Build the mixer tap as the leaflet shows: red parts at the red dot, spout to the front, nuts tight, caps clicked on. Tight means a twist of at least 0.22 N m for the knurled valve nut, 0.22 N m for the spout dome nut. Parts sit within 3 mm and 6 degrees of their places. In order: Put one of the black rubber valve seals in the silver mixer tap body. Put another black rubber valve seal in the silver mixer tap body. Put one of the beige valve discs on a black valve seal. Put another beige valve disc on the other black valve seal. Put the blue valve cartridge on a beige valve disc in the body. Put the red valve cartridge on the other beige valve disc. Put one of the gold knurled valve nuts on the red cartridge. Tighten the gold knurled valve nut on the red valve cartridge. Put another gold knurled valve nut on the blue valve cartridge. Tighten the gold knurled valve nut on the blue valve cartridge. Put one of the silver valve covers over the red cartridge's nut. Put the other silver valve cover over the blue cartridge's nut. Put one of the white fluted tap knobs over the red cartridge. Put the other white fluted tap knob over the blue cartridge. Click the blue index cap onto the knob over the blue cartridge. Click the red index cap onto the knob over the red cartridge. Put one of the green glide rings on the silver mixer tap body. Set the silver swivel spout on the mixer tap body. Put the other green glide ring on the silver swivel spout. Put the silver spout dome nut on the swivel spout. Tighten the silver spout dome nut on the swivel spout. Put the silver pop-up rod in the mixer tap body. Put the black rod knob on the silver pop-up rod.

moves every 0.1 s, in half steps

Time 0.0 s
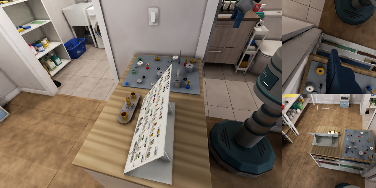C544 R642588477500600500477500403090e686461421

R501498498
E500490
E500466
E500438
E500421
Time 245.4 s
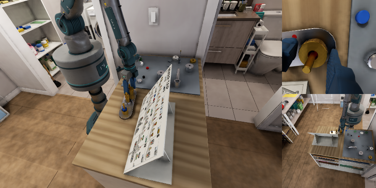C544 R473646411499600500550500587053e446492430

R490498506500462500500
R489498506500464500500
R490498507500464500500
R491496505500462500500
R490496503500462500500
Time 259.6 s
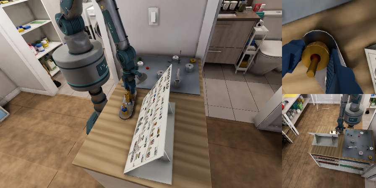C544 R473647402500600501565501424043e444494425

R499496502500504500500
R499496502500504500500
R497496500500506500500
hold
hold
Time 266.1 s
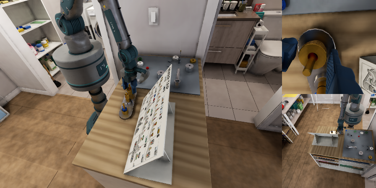C544 R475646402499600499584500446054e445494426

R502498511500460500500
R503496510500462500500
R502496510502462499500
R502498510502462499500
R499498511500462500500
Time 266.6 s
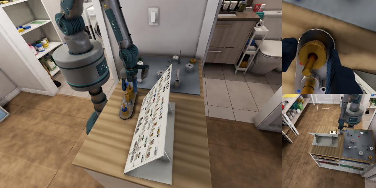C544 R476646404500600500597500476054e446494427

R501498512500460500500
R500498512500460498500
R499498512500462500500
R498496512500462500500
R497496512500460500500
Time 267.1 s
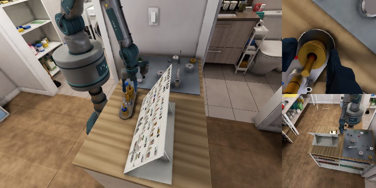C544 R476646407500600500599500516054e446494428

R494498511500460500500
R495498511500462500500
R497498510500462500500
R496498511500462500500
R493498510500462500500
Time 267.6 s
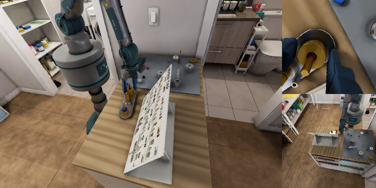C544 R475646409500600500589500546054e447493429

R492498509500462500500
R492498509500460500500
R493498509500460500500
R493498507500462500500
R493498507500462500500
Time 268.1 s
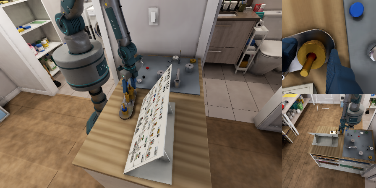C544 R474647411500600500564500577054e446493430

R489498506500462500500
R490496507500462500500
R490496506500460500500
R491496505500460500500
R491498504500462500500
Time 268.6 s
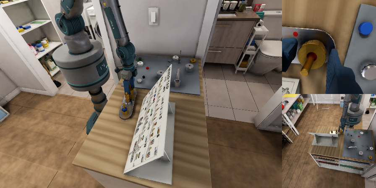C544 R471647412500600500535500594054e446492430

R489498506500462500500
R489498505500462500500
R489498504500462500500
R490498501500460500500
R490498500500460500500
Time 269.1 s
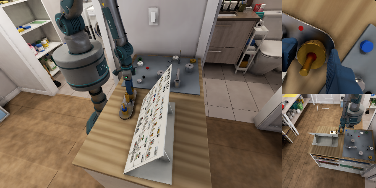C544 R469647412500600500497500600054e445492430

R490496502500462500500
R490496501498462500500
R490498500498462500500
R490498499500460500500
R490498499500460500500
